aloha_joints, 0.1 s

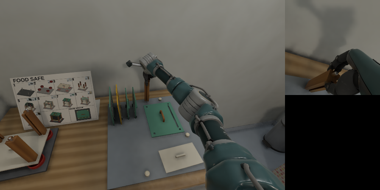R joints 69 34 -52 48 35 -68 43, 757 -370 174, 1 0 -100, 84 -55 1, 18, tips 15 31 124, 23 64 125, 5 64 124, -10 42 56, -22 42 51. Torso joints 788. Base. Head -25 40. Camera 132 -41 669, 69 -33 -65, -43 -90 0
[1.203, 0.587, -0.900, 0.836, 0.602, -1.185, 0.754, 0.19, 0.015, 0.031, 0.124, 0.023, 0.064, 0.125, 0.005, 0.064, 0.124, -0.010, 0.042, 0.056, -0.022, 0.042, 0.051, 0.788, 0.000, 0.000, 0.000, -0.445, 0.701]

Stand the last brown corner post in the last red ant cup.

[1.236, 0.600, -0.910, 0.858, 0.621, -1.224, 0.750, 0.04, 0.017, 0.059, 0.113, 0.022, 0.049, 0.120, 0.005, 0.050, 0.118, -0.011, 0.042, 0.056, -0.021, 0.042, 0.051, 0.789, 0.000, 0.000, 0.000, -0.444, 0.701]
